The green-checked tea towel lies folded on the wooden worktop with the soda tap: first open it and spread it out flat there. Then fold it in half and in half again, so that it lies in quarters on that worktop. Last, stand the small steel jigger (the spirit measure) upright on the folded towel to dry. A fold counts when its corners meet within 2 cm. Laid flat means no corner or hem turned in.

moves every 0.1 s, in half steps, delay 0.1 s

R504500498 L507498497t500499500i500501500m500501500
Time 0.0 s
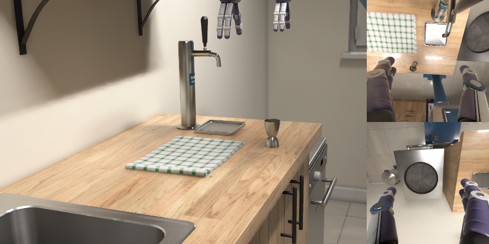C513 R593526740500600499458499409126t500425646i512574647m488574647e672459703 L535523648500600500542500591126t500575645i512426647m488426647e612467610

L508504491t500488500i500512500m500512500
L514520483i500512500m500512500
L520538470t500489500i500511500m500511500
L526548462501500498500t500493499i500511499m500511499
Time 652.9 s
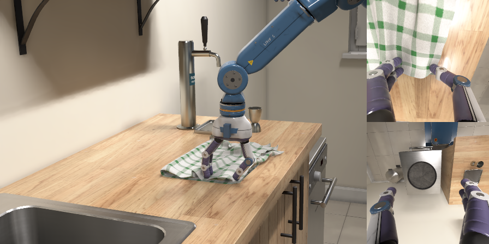C513 R593499740500600499458499409126t500425646i512574647m488574647e672431703 L522600540498600502591503458053t500512645i512441647m488442647e591490535

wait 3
L517490492
L517486492
L513478495
L507468497
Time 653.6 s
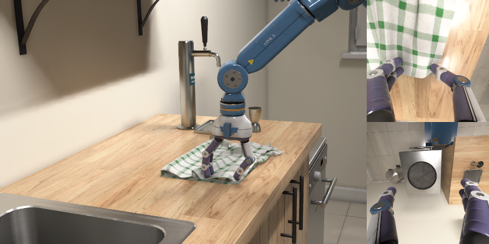C513 R593499740500600499458499409126t500425646i512574647m488574647e672431703 L522599540498600502591503458055t500513645i512442647m488442647e591490534

L499458502
L495454504m500501500
L494456506
L496462502
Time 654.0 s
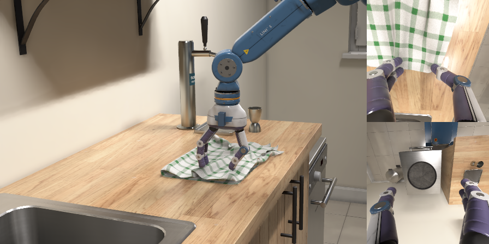C513 R593499740500600499458499409126t500425646i512574647m488574647e672431703 L519592542498600502591503458055t500514646i512442647m488442647e591487535

L504474498
L511486495
hold
hold
Lt500510500i500508500m500508500
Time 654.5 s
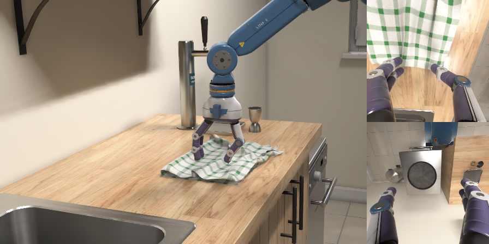C513 R593499740500600499458499409126t500425646i512574647m488574647e672431703 L517589543498600502591503458055t500514646i512442647m488442647e590485537

Lt500515501i500509500m500510500
Lt500521503i500508500
Lt500521502i500505500
Lt500520501
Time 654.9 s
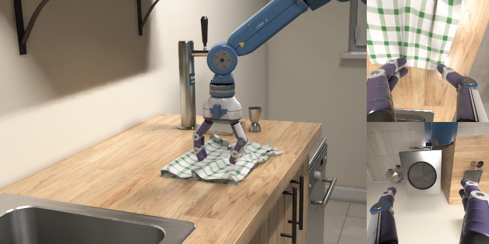C513 R593499740500600499458499409126t500425646i512574647m488574647e672431703 L517589543498600502591503458063t500531648i512450647m488451647e590485537

Lt500516500
Lt500511500
Lt500508501
Lt500507501
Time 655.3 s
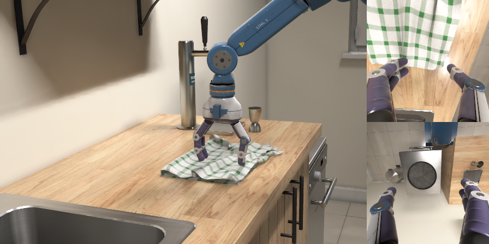C513 R593499740500600499458499409126t500425646i512574647m488574647e672431703 L517589543498600502591503458081t500550648i512452647m488452647e590485537

Lt500506501
Lt500507500
Lt500508500
L513494495t500508499
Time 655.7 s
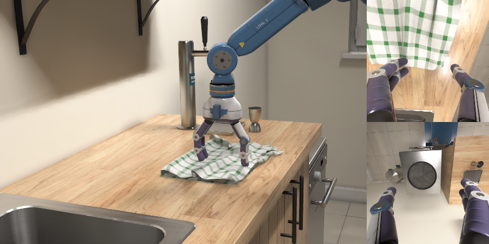C513 R593499740500600499458499409126t500425646i512574647m488574647e672431703 L517589543498600502591503458089t500558649i512452647m488452647e590485537

L501498503t500508499
L487504513498498499500t500508498
L473510525t500507498
L464514531t500507498
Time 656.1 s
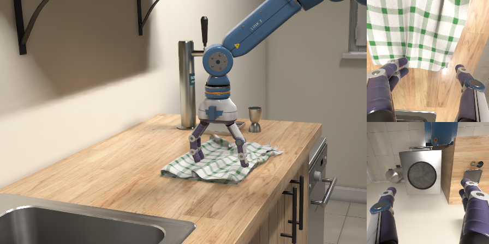C513 R594499740500600499458499409126t500425646i512574647m488574647e672431703 L513591545499600501591502458099t500568648i512452647m488452647e587485542

L467516531t500506499
L476516525t500505499
L489514512t500504499
L502512501t500502499
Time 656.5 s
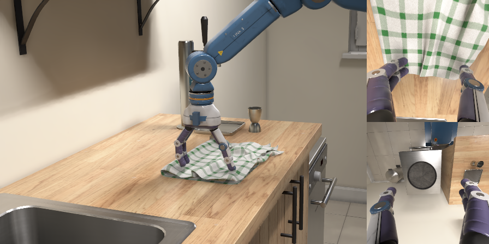C513 R593499740500600499458499409126t500425646i512574647m488574647e672431703 L505595552499600501591501458106t500576646i512452647m488452647e578490556

L508510496
L512510493
L512508493t500499500
L512506493
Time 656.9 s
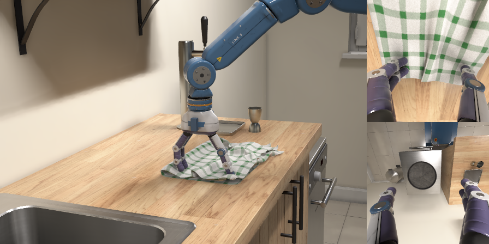C513 R593499740500600499458499409126t500425646i512574647m488574647e672431703 L504599552499600502591502458108t500577645i512452647m488452647e576493559

hold
hold
hold
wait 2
L510498492499498502500
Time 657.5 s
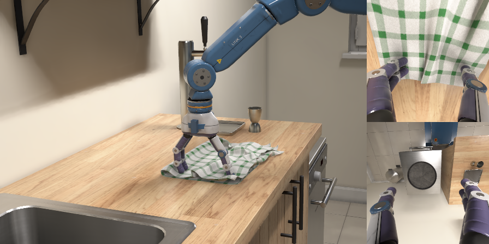C513 R593499740500600499458499409126t500425646i512574647m488574647e672431703 L504600552499600501591502458108t500577645i512452647m488452647e576494559

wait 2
L512498493
hold
Li500489500m500490500
Li500490500m500491500
Li500490500m500491500
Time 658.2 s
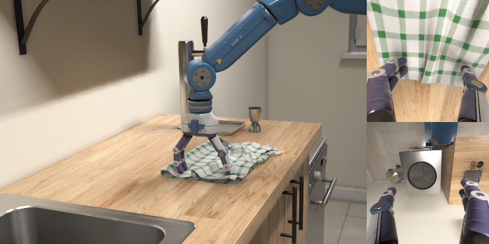C513 R594499740500600499458499409126t500425646i512574647m488574647e672431703 L504600552499600501591502458113t500577645i512448647m488448647e575494559

Li500492500m500493500
Li500493500m500494500
Li500493500m500494500
Lt500498501i500493499m500494500
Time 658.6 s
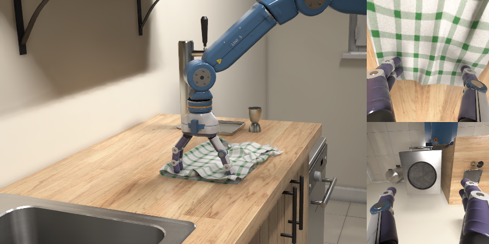C513 R594499740500600499458499409126t500425646i512574647m488574647e672431703 L504600552499600501591502458122t500578645i512438647m488439647e575494559

Li500494499m500494500
Lm500494499
hold
hold
Lm500499500
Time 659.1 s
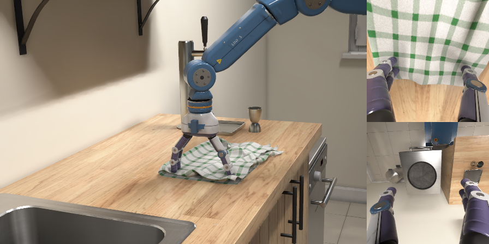C513 R594499740500600499458499409126t500425646i512574647m488574647e672431703 L504600552499600501591502458126t500578645i512431647m488431646e575494559

hold
L510494492
L510492492
L512484493
L513474495
L518464498499502502500
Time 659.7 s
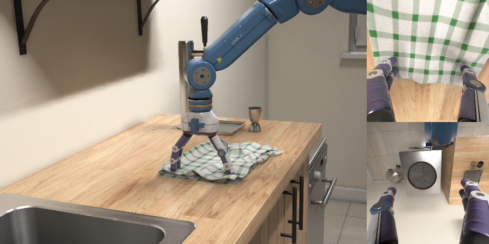C513 R593499740500600499458499409126t500425646i512574647m488574647e672431703 L504598552498600501591502458126t500576645i512431647m488431647e576493559

L524454500499506502500
L533454508498518499500
L545460519498536499500
L556470528498552499500
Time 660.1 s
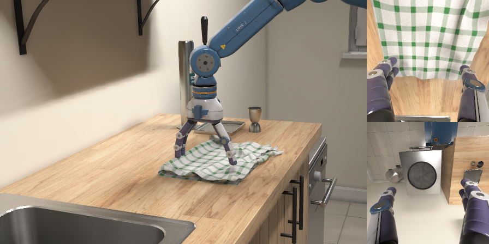C513 R593499740500600499458499409126t500425646i512574647m488574647e672431703 L508591555498600501586503449126t500576646i512431647m488431647e580486554

L565476536497566498500
L569480541498572496500
L570480543498574496500
L569480541498574496500
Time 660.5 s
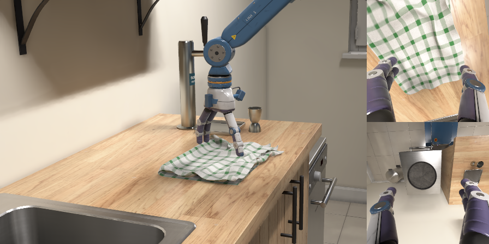C513 R593499740500600499458499409126t500425646i512574647m488574647e672431703 L519587565498600501551502414126t500576646i512431647m488431647e586478548

L569484541498572496500
L567490540499570497500
R504498498 L565496539499564497500
L562502540499562497500
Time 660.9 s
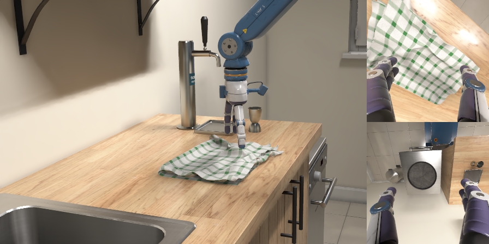C513 R593499740500600499458499409126t500425646i512574647m488574647e672431703 L530585575499600501501501400126t500576646i512431647m488431647e590473545

L560506540498560499500
L561508541500560500500
L561506541501560498500
L560506540501560498500
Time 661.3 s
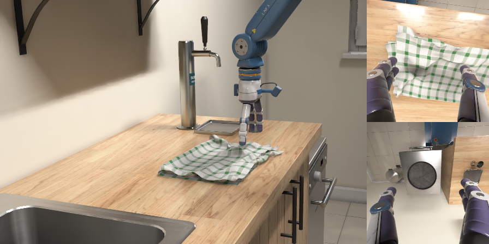C513 R593499740500600499458499409126t500425646i512574647m488574647e672431703 L541587586499600500458500409126t500576646i512431647m488431647e590470548

L560508540499560497500
L554506534499554497500
L547504527501544498500
L536504515501530498500
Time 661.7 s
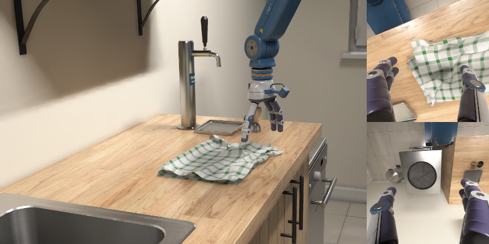C513 R593499740500600499458499409126t500425646i512574647m488574647e672431703 L550589596500600499424500434126t500576646i512431647m488431647e588465558

L523502501501514498500
hold
L509496490500500500500
hold
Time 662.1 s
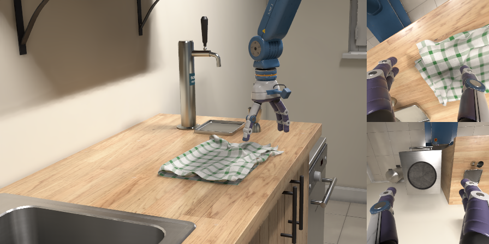C513 R593499740500600499458499409126t500425646i512574647m488574647e672431703 L553589598501600500418501442126t500576646i512431647m488431647e587463562

hold
hold
hold
hold
L508498488
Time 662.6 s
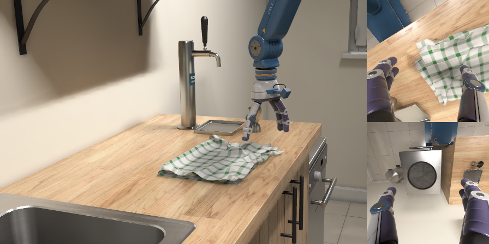C513 R593499740500600499458499409126t500425646i512574647m488574647e672431703 L553589598500600500418500443126t500576646i512431647m488431647e587463562

hold
hold
hold
L507498497500480500500
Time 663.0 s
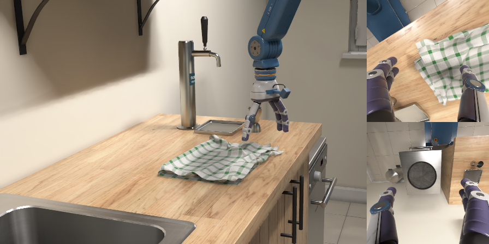C513 R593499740500600499458499409126t500425646i512574647m488574647e672431703 L552589598500600500418500443126t500576646i512431647m488431647e587463562

L501500506500460500500
L498502513500444500500
L495502518500434500500
L491502520500430500500
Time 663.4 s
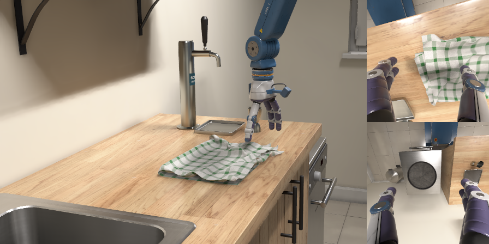C513 R593499740500600499458499409126t500425646i512574647m488574647e672431703 L550590602500600500439500420126t500576646i512431647m488431647e586462568

L491502520500428500500
L491502520499426502500
L491502520499426502500
L490502522500426500500
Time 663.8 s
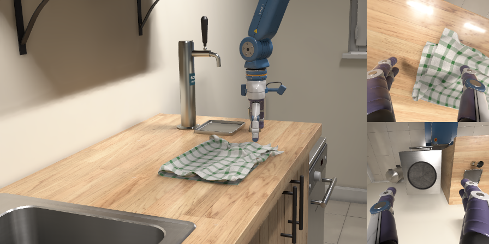C513 R593499740500600499458499409126t500425646i512574647m488574647e672431703 L547591608500600500488500401126t500576646i512431647m488431647e584461580

L490502522500428500500
L493502517502440501500
L494500513502454501500
L498498503500472500500
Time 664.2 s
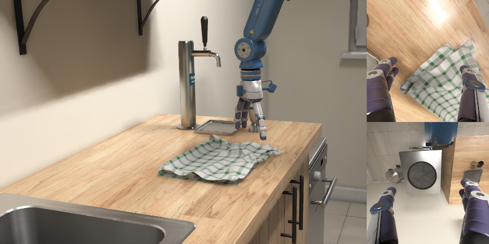C513 R593499740500600499458499409126t500425646i512574647m488574647e672431703 L544592614500600500535500406126t500576646i512431647m488431647e583462589

hold
hold
hold
hold
L519496489502518501500
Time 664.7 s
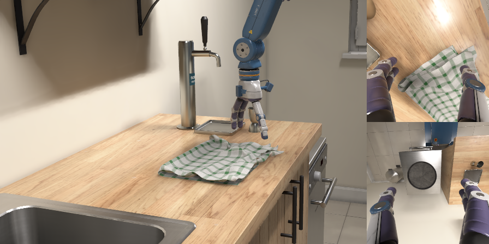C513 R593499740500600499458499409126t500425646i512574647m488574647e672431703 L543592615500600500543500410126t500576646i512431647m488431647e583462591

L533494486502538501500
L546492485504552501500
L554492484504562501500
L558492481504568501500
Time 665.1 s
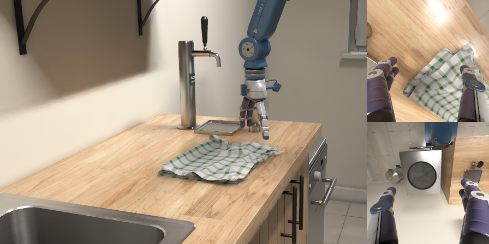C513 R593499740500600499458499409126t500425646i512574647m488574647e672431703 L549591614500600503520503402126t500576646i512431647m488431647e584460587

L558492481504568501500
L554498481504560498500
L549504480503550499500
L541516482503532499500
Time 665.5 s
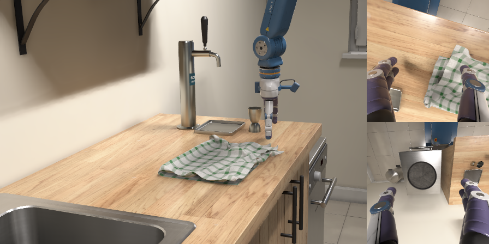C513 R593499740500600499458499409126t500425646i512574647m488574647e672431703 L559590613502600507473507404126t500576646i512431647m488431647e586458581

L534524482500516500500
L524526482
L518522483
L514520486
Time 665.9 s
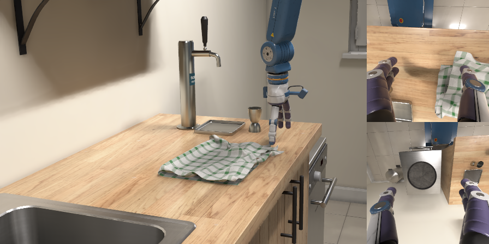C513 R593499740500600499458499409126t500425646i512574647m488574647e672431703 L565594612504600507458508410126t500576646i512431647m488431647e585460581

L513516485500500500500
L511514483
L511510483
L511506483
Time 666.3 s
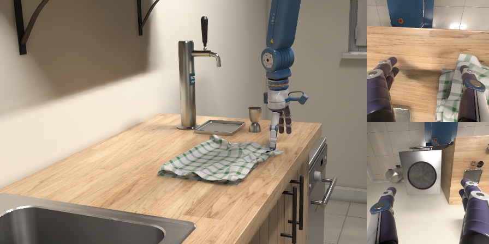C513 R593499740500600499458499409126t500425646i512574647m488574647e672431703 L565598612505600507458509410126t500576646i512431647m488431647e582463583

hold
hold
Lt500499500
L511500483
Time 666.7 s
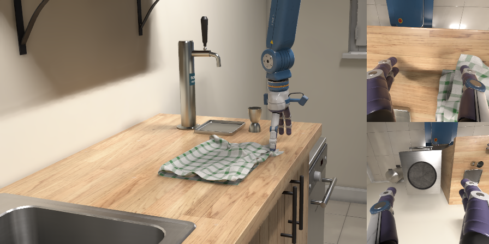C513 R594499740500600499458499409126t500425646i512574647m488574647e672431703 L565599613504600507458508410126t500576645i512431647m488431647e582463584

L512500486
L514500490
L516500491
L516500494
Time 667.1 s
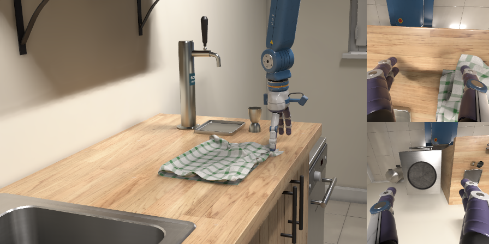C513 R593499740500600499458499409126t500425646i512574647m488574647e672431703 L565599613504600507458508410126t500577645i512431647m488431647e582463585

L516500494
L516500494500498500500
L516500494
L515500496
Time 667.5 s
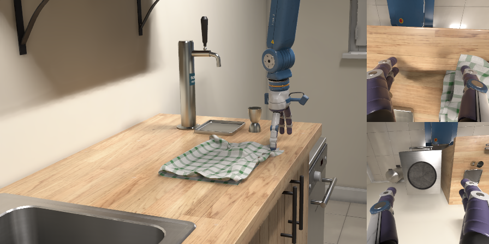C513 R593499740500600499458499409126t500425646i512574647m488574647e672431703 L566599615504600507458508410126t500577645i512431647m488431647e583463590

L513500495
L511500491
hold
hold
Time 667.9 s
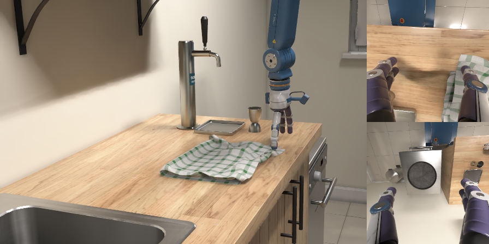C513 R593499740500600499458499409126t500425646i512574647m488574647e672431703 L567599618504600507458508410126t500577644i512431647m488431647e583462594

hold
hold
L510496482
L508490484
L505484482
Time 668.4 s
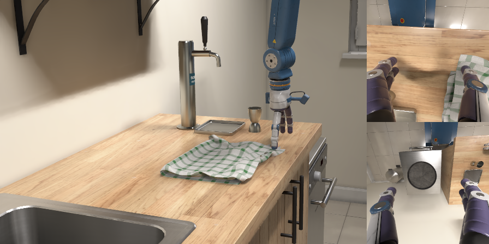C513 R593499740500600499458499409126t500425646i512574647m488574647e672431703 L567599618504600507458508410126t500577645i512431647m488431647e584462594

L499476480
L493470478499496502500
L487466479499492502500
L477472480497476501500
